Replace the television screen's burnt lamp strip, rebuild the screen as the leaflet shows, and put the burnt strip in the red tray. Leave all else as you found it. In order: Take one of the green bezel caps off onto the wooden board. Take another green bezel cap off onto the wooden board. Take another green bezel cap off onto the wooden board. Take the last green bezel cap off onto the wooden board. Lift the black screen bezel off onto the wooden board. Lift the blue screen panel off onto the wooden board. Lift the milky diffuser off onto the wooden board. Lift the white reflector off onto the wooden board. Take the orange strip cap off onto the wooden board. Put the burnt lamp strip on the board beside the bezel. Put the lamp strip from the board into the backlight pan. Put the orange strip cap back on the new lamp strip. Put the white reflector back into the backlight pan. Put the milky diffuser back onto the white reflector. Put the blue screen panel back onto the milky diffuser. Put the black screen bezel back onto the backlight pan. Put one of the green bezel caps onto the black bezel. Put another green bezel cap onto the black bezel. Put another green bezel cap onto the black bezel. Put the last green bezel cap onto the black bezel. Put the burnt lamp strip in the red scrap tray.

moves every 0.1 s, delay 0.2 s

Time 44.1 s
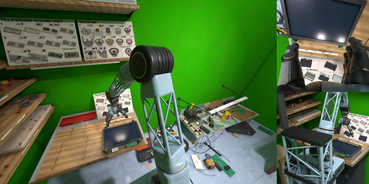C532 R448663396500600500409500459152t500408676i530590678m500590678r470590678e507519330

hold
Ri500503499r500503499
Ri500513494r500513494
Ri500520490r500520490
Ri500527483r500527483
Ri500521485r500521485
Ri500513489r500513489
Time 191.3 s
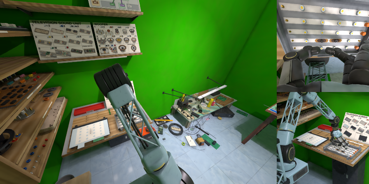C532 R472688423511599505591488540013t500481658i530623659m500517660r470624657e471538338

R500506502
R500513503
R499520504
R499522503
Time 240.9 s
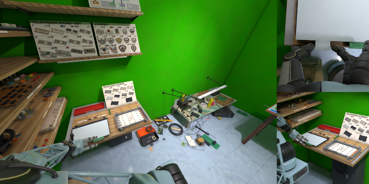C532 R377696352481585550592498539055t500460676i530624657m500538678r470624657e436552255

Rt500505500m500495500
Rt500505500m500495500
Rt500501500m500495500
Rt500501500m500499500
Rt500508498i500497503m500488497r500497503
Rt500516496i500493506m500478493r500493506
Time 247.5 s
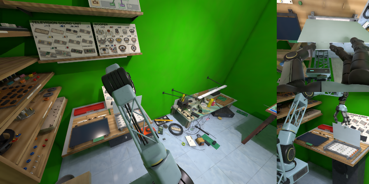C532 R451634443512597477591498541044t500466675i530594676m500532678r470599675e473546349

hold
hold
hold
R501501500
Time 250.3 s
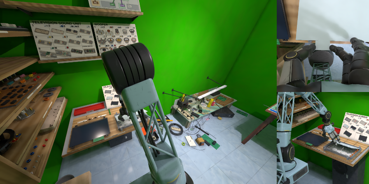C532 R469670403496598517591497540044t500465675i530594676m500532677r470599675e490518314

R502514496508500503500e510499509
R501510498506500503500e512500511
R501510498505500502500
R501511497505500502500
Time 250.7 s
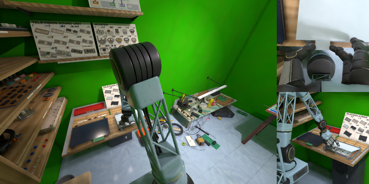C532 R470679400489594533592497539044t500465675i530594676m500532677r470599675e494517316

R501510497505500502500
R502510498505499502500
R501512498506499503500
R501514497506500503500
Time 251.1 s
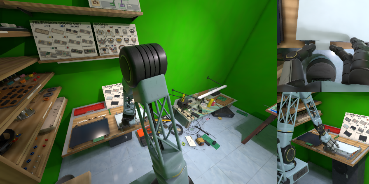C532 R470684399486590541592496539044t500465675i530594676m500532677r470599675e501518324

R500514497507500503500e511509524
R499514498506499503500e505510522
R499512501504499502500
R500509503
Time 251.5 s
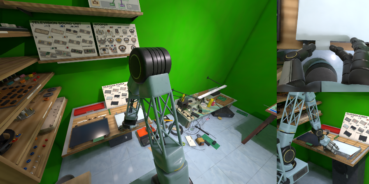C532 R470689399483586548592496539044t500465675i530594676m500532677r470599675e506520332

R499505503500500501500
R499503503
R500503502
R500503502
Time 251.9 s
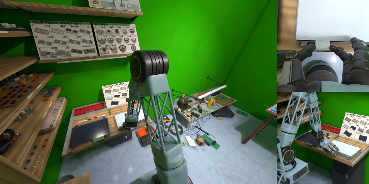C532 R470693400481585550592497539044t500465675i530594676m500532677r470599675e506524338

R500504502
R500504501
R500504501
hold
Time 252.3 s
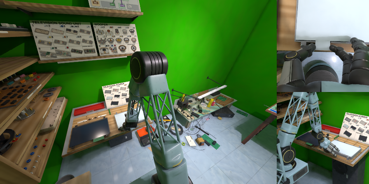C532 R470694400481585550592498539043t500465675i530594676m500532677r470599675e506525340

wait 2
Rt500515496m500478493r500499500
Rt500505499m500492498
Rt500499500m500500501r500501500
Rm500501500r500501500
Rt500499500
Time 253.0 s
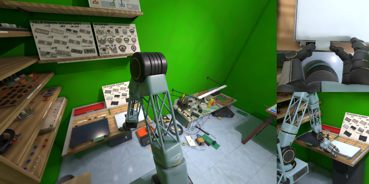C532 R470695400481585550592498539047t500463675i530594676m500533678r470600675e506525341

hold
Rt500497500m500502500
Rt500497500m500503500
Rt500497500
Rt500499500i500510495m500502500r500508495
Ri500519489m500502500r500514491
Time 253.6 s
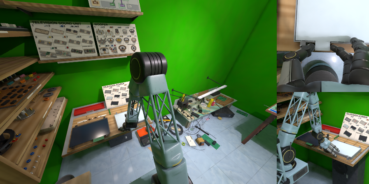C532 R470695400481585550592497539051t500461675i530594676m500535678r470599675e506525341

Ri500520488r500519487
Rt500499500i500518488r500515489
Ri500512491r500511491
Ri500508494r500507495
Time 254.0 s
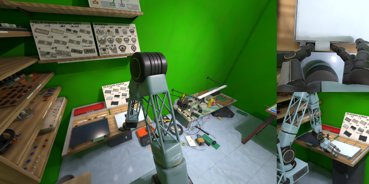C532 R470695400481585550592497539054t500460675i530611667m500538678r470612667e505525341

hold
R501498499
R502495498
R502489497
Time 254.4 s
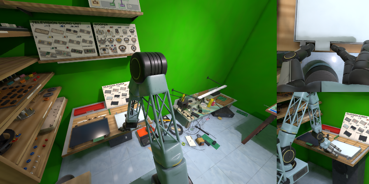C532 R470695400481585550592497539055t500460675i530624657m500538678r470624658e506525341

R501484496t500498500m500503500
R499478496499500499500t500494500i500500499m500506500r500501499
R497477496498500499500t500498500m500502500
R495483496496500498500t500496500i500502498m500504500
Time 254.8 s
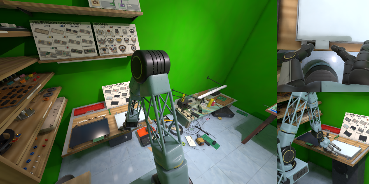C532 R471691399481585550592497539056t500459675i530624658m500539678r470624657e507522336

R494490497495500498500t500494500m500506500
R492494498495500498500t500490500m500509500
R493494497495500498500t500489500m500511500
R493495497495500498500t500488500m500511500
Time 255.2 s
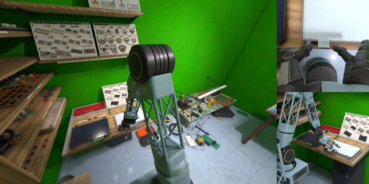C532 R469683397483588545592497539069t500453675i530622659m500545678r470625657e504517324

R493498497495500498500t500490500m500509500
R493500498495500498500
R493499498495500498500
R493499497495500498500
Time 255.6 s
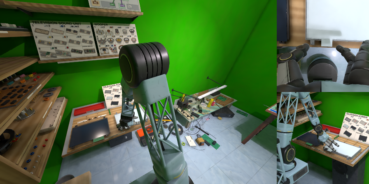C532 R466682395485591539592498539091t500442676i530623659m500557678r470625657e499517319

R493499498496500498500
R494500498496500497500
R493499497495500497500
R486497495490500496500
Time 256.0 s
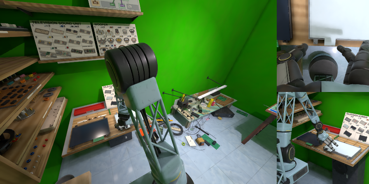C532 R463681394488594532592498540097t500439675i530623659m500559678r470625657e488518313

R480497493486500494500
R472497490485500493500
R467498486487500494500
R462498483491499496500
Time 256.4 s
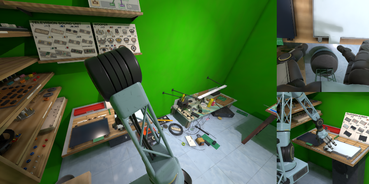C532 R456680391494598517592498540097t500439675i530623659m500559678r470625657e475523309

R457500481495499498500
R454501479499500500500
R455501480502500501500
R460502481506500503500
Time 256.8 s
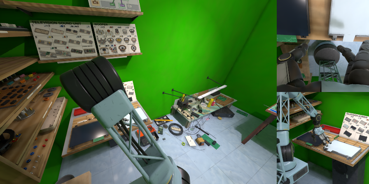C532 R442680385499600506591498541097t500439675i530623659m500559678r470625657e467526305

R465503482510500505500
R470505483514500507500
R474506485517500508500
R477508487518500508500
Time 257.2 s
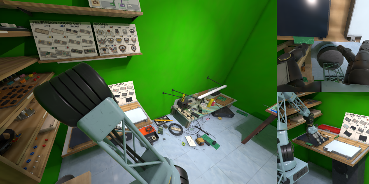C532 R425681377496599514592498540097t500439675i530623659m500559678r470625657e462528296

R478509488517500508500
R481512489515500507500
R485513491513500505500
R490512494509500504500
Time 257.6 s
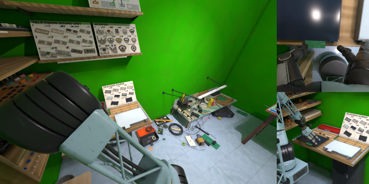C532 R413684371486592537592498540097t500439675i530623659m500559678r470625657e458529284

R494510496505500503500
R499506499
hold
hold
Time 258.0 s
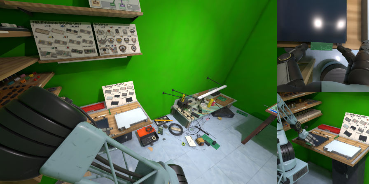C532 R408689369480585549592499539097t500439675i530623659m500559678r470625657e451534278

hold
R500500501
hold
hold
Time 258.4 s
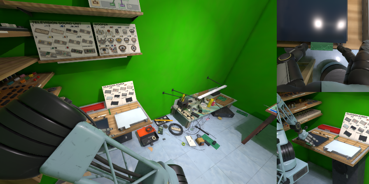C532 R408689368480585549592499540097t500439675i530623659m500559678r470625657e452534279

R500500501
hold
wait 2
R500505499
R500510499
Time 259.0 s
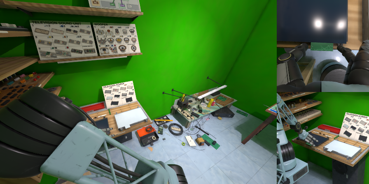C532 R408689369480585549592499540097t500439675i530623659m500559678r470625657e452534279

R499515499
R499516498
R500513499
R500508500
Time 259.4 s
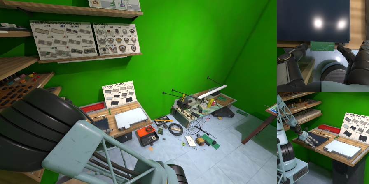C532 R408694368480585549592499540097t500439675i530623659m500559678r470625657e449535281

R500503500500500500500
hold
hold
hold
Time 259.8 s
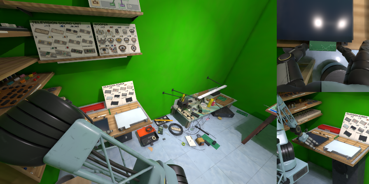C532 R408697368480585549592498540097t500439675i530623659m500559678r470625657e447538283

hold
R501500499
hold
hold
hold
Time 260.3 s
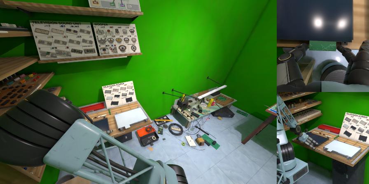C532 R408697368480585549592498540097t500439675i530623659m500559678r470625657e447538283

Rt500506500i500502498m500496500
Rt500507500m500494500
hold
Rt500498500m500494500
Rm500498500
Rt500509500i500501499m500483499r500496503
Rt500521499i500497502m500467495r500493506
Rt500529497i500493505m500457490r500492506
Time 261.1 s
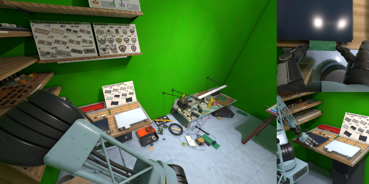C532 R408697368480585549592498539088t500442676i530622659m500553678r470625657e447538283

Ri500492506m500459490r500492506
Rt500531495i500495503m500456488r500492506
Ri500498501m500456489r500492505
Rr500492505
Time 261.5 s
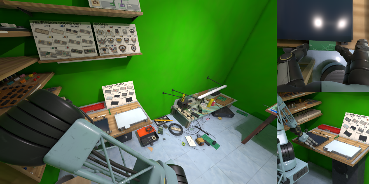C532 R408697368480585549592499540083t500444676i530611668m500550678r470616663e447538283

Ri500503498r500492505
R501498500r500492504
R501495501r500492504
R500489501499500499500r500493504
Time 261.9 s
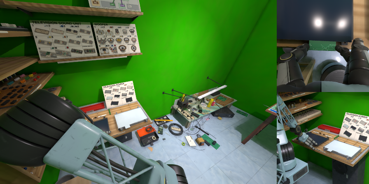C532 R408697368480585549592498539083t500444676i530604673m500551678r470605670e447537283

R499482502496500498500
R499474503492500497500i500503498r500496503
R499468505489500495500
R497464507486500494500
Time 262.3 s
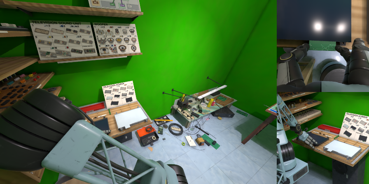C532 R408692369482587546592498540083t500444676i530605672m500551678r470598675e452534281

R495464509483500492500
R494465514482500492500
R494466517482500492500
R494466519482500492500
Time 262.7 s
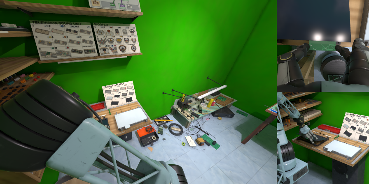C532 R406677371491596526592498540083t500445676i530605672m500551678r470596676e456530283

R493468521481500492500
R492470522481500492500
R490472524482500492500
R489474525484500493500
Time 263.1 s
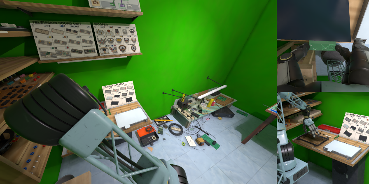C532 R404664378502600500592498540083t500445676i530605672m500551678r470596676e453534296

R489476526487500495500
R489478528491500497500
R488480529495499498500
R488484530
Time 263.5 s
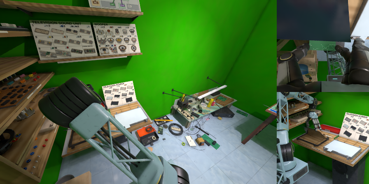C532 R400654387510598482592498540083t500445676i530605672m500551678r470596676e448542308

R488486529
R488489528
R489491526
R489494523
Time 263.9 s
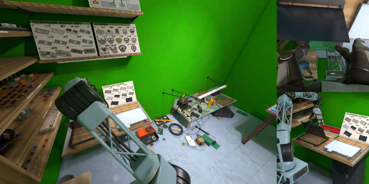C532 R394646400513597477591498541083t500445676i530605672m500551678r470596676e444552322

R490495521
R492495518
R493494514
R496492510
